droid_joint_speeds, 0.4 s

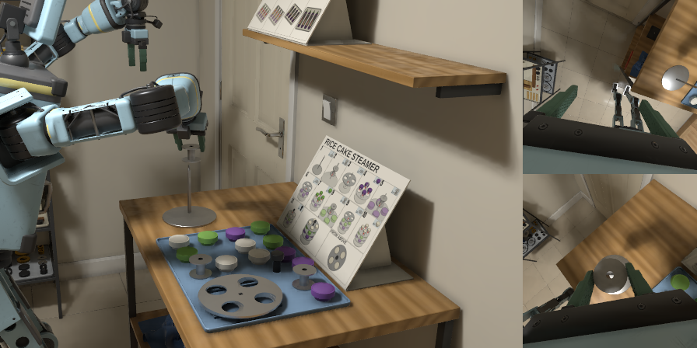R joints 126 45 -106 112 -84 52 14, 497 -116 228, 32 43 -85, 80 -60 0, 55. L joints 134 45 -88 81 -72 115 -139, 481 310 403, 0 0 -100, 0 -100 0, 110. Torso joints 485. Base. Camera -163 -1718 725, 46 83 -32, 88 -48 2

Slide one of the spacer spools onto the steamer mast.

[-0.02, -0.07, 0.00, -0.02, -0.05, -0.02, 0.07, 0.55, 0.00, 0.00, 0.00, 0.00, 0.00, 0.00, 0.00, 0.00, 0.000, 0.000, 0.000, 0.000]
